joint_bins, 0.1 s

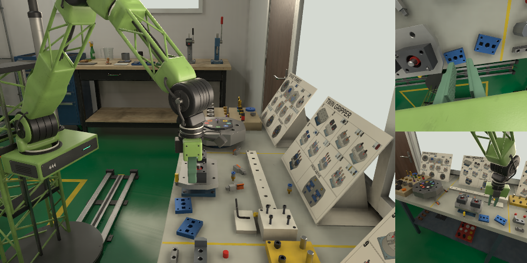R joints 13 37 96 1 47 -39, 861 -186 107, 0 1 -100, 43 -90 -1, 22. Torso joints 580. Camera 1154 -875 535, -35 87 -35, 93 37 0

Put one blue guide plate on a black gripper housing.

132 133 124 126 128 145 53 128
